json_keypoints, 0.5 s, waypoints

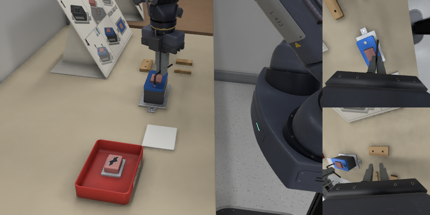R 488 -300 78, 0 42 -91, 0 -91 -42, 18. L 448 -76 96, -3 -4 -100, -89 45 1, 4. Base. Camera 376 770 521, 6 -84 -54, -99 -12 6
{"right": {"points": [487.8, -350.9, 186.2, 488.3, -282.9, 85.6, 488.3, -317.2, 69.5]}, "left": {"points": [451.3, -71.4, 216.3, 436.9, -71.0, 96.6, 458.2, -81.8, 96.4]}, "base": [0.0, 0.0, 0.000]}

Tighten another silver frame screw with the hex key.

{"right": {"points": [487.9, -350.5, 186.1, 488.3, -282.4, 85.5, 488.3, -316.8, 69.4]}, "left": {"points": [448.7, -70.2, 215.6, 436.2, -68.5, 95.8, 452.7, -79.8, 95.6]}, "base": [0.1, -0.2, 0.001]}
